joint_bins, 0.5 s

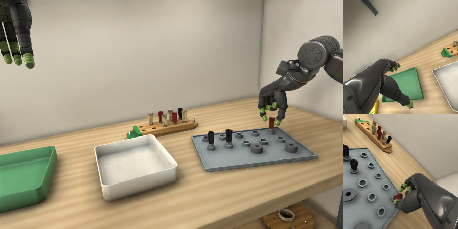R joints -18 24 28 128 27 -81 10, 314 -421 54, 0 0 -100, 96 -29 0, 14, tips 15 26 124, 15 68 126, 6 43 74, -10 40 66, -21 39 60. L joints 95 33 -85 88 68 -71 46, 579 109 288, 0 0 -100, -98 21 0, 96, tips 15 12 123, 21 -106 124, 4 -106 125, -13 -107 122, -28 -104 102. Torso joints 381. Camera 62 254 322, 66 -67 -33, -73 -68 -7

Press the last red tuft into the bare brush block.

128 128 128 128 128 128 128 5 127 134 128 129 120 129 128 128 128 128 128 128 128 128 128 128 128 128 128 128 128 128 255 128 128 128 128 128 128 128 128 128 128 128 128 128 128 128 128
